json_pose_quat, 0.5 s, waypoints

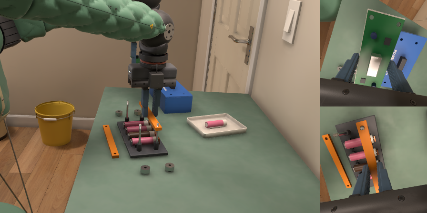R 718 -190 77, 0 0 -100, 92 39 0, 15. L 657 81 133, 0 0 -100, 92 39 0, 57. Camera 811 -984 416, -8 92 -38, 99 11 7
{"right": {"position": [0.718, -0.190, 0.077], "rotation": [0.002, -0.553, -0.833, 0.000], "gripper": 0.015}, "left": {"position": [0.657, 0.081, 0.133], "rotation": [0.002, -0.551, -0.834, -0.001], "gripper": 0.057}}

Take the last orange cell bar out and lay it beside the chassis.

{"right": {"position": [0.721, -0.190, 0.104], "rotation": [0.001, -0.553, -0.833, 0.001], "gripper": 0.010}, "left": {"gripper": 0.055}}
